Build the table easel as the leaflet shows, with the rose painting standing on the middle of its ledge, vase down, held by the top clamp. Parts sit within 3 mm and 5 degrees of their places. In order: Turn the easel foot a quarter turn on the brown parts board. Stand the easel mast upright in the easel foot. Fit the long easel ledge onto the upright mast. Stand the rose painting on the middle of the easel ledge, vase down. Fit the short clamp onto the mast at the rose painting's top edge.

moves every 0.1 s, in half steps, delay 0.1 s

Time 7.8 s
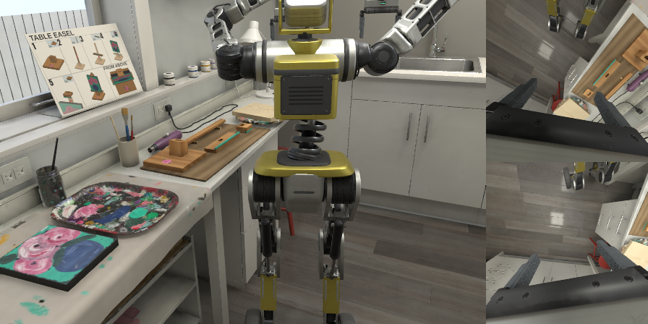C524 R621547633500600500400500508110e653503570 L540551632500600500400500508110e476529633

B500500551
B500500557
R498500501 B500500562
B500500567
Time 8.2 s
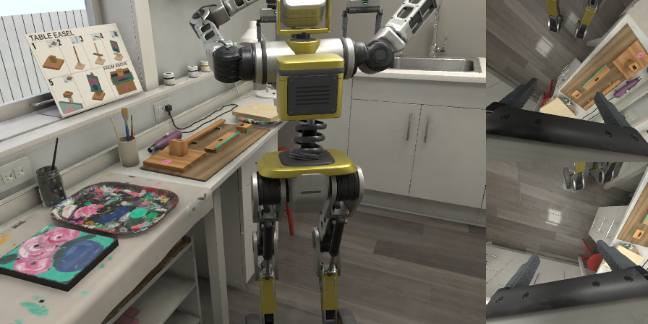C524 R605547646500600500400500491110e646503592 L525551630500600500400500490110e460529617

L499500498 B500500571
B500500574
B500500577
B500500580
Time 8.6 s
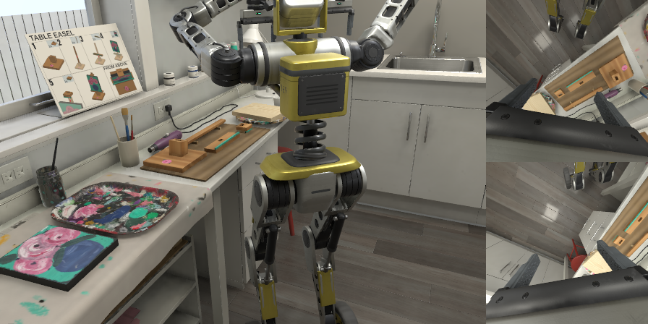C524 R581547657500600500405500469110e633503614 L507551623500600500405500468110e446529596

B500500581
B500500581
B500500581
R500500500 B500500581
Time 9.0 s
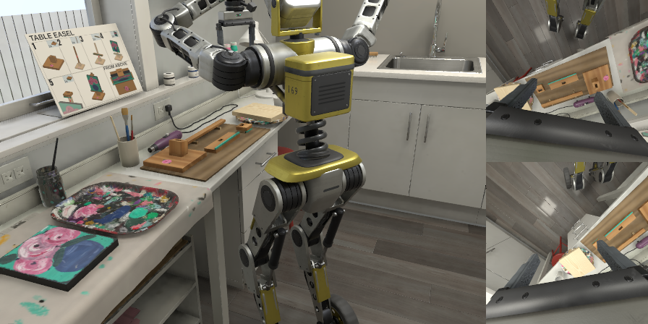C524 R552547663500600500416500446110e613503634 L489551612500600500416500446110e436529570

B500500579
B500500576
L500500500 B500500572
B500500568
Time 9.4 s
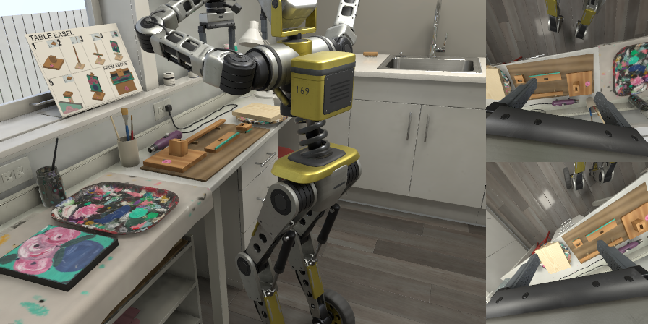C524 R524547661500600500431500427110e591503648 L475551597500600500432500427110e434529544

B500500564
B500500559
B500500553
B500500546
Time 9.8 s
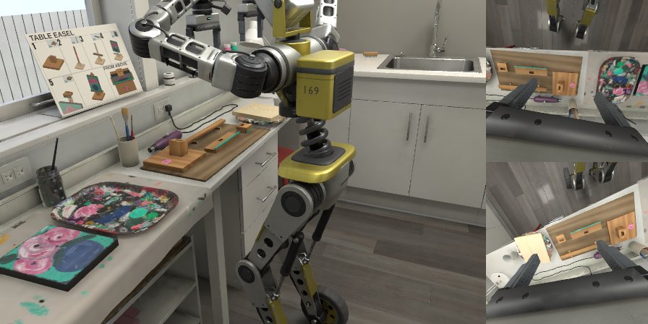C524 R502547655500600500446500416110e572503654 L466551582500600500447500415110e436529524

B500500539
R501500502 B500500532
B500500525
B500500518
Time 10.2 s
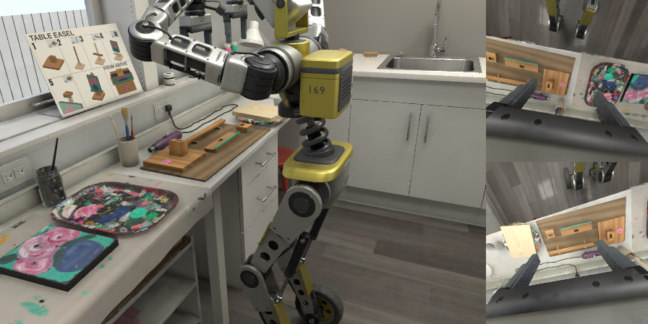C524 R490547650500600500456500410110e560503657 L463551573500600500457500410110e439529513

R503500500 L500500503 B500500510
hold
L501500502
hold
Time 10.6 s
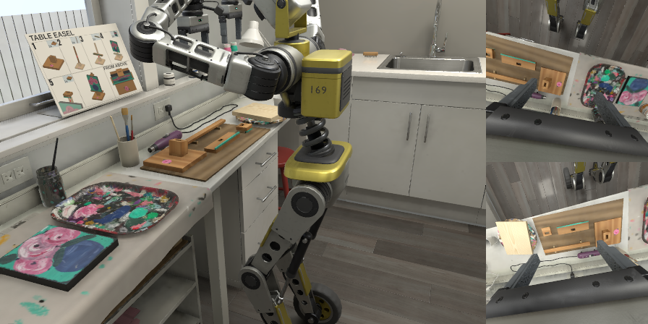C524 R488547649500600500459500409110e559503657 L462551572500600500459500409110e440529511

hold
R515520508494514505500 L498504501507486486500e498496476
R531542521488530510500 L497506503515470471500e497494447
R543560529482542516500 L495508504523458462500e493510427
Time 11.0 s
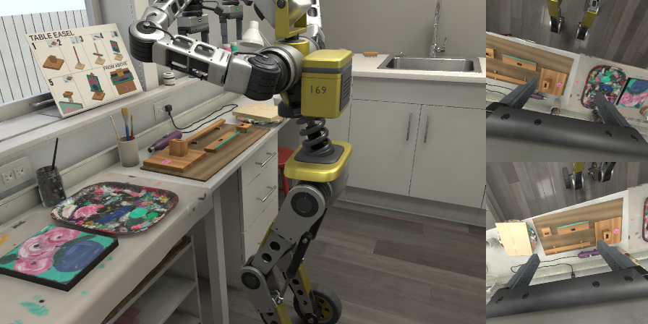C524 R489549649498600498455498411110e561504659 L462552572504600502463504407110e440528509

R547568528477548519500 L495508504527450458500e489534423
R538564520477542517500 L491508502526454462500e490546430
R529554515479534513500 L490508501522462471500
R524550513478532511500 L489508499520464475500
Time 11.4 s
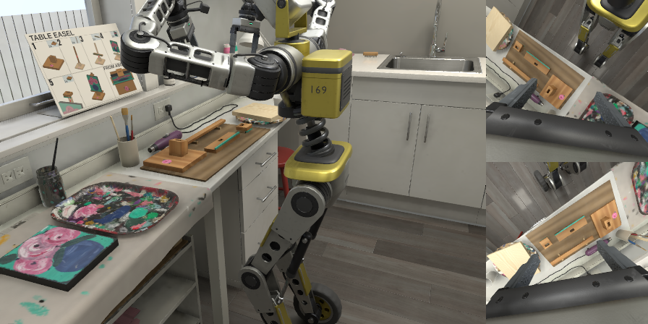C524 R499564655481597484429475435110e581532669 L461554573529591529505529404110e438536491

R519548510478530511500 L487510498519466476500
R512548505477528509500 L485512497520466478500
R510550505475526508500e489656491 L480512496520466478500
R511552504475528508460e504622473 L476514494519464476500
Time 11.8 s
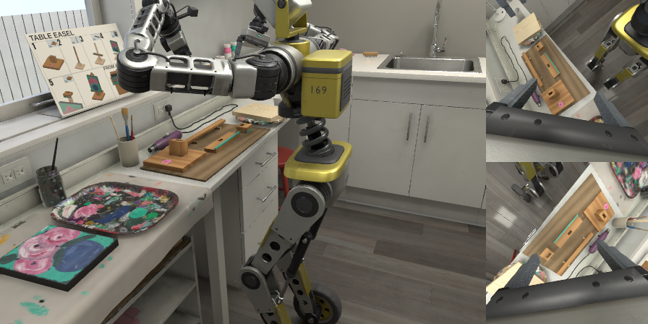C524 R502575657468590472419458458110e581568671 L457556572534579551535540415110e439545477

R508568501465534506460e525602458 L467518492522456468500
R500584494456542504468e531600444 L453524488527446458460
R484590485451544497500e521584445 L437528485529442451460
R468588475451542492500 L426528481530442448460
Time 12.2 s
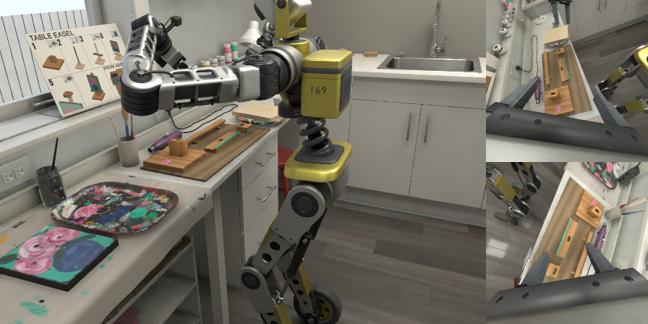C524 R503591656454579458414448496060e586589660 L448561570529558576573538443078e448555460

R452584468456538482500 L415530478530442448460
R439576460460536474500 L410534472530442448460
R424562457464536467500 L405542463531442450470
R416550456470536462500e431504527 L404548455532442452500
